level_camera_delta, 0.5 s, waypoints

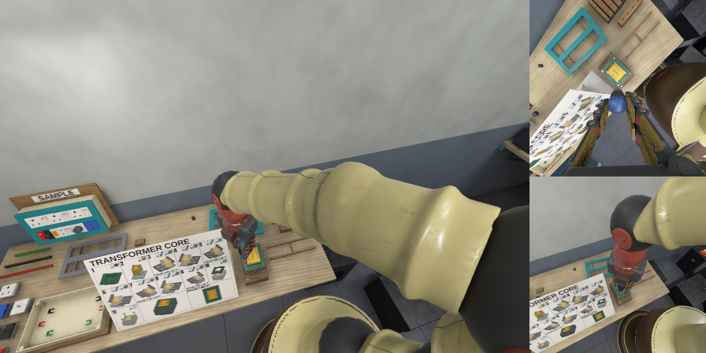R -68 637 278, 0 100 0, 86 0 -50, 31. Base. Camera 1687, 0 75 66, 100 0 0

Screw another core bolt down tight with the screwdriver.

R503509501500500500495 B500500500
